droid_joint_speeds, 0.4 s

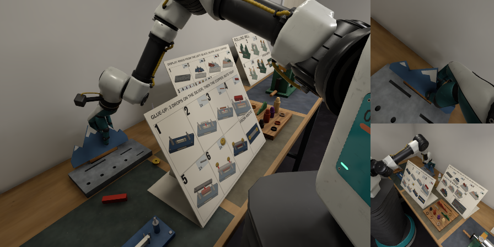R joints -51 137 98 59 -17 112, 544 -427 949, -4 19 -98, 82 -55 -14, 1, tips 16 36 124, 22 52 126, 4 51 124, -12 48 122, -27 49 110. Torso joints 361. Base. Camera 269 141 1345, -1 -85 -52, -100 3 -4

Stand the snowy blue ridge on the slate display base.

[0.01, -0.14, 0.19, -1.04, -0.41, 0.81, 1.00, 0.000, 0.000, 0.000, 0.000, 0.000, 0.000, 0.000, 0.000, 0.000, 0.000, 0.000, 0.000, 0.000, 0.000, 0.000, 0.000, 0.000, 0.000, 0.000]
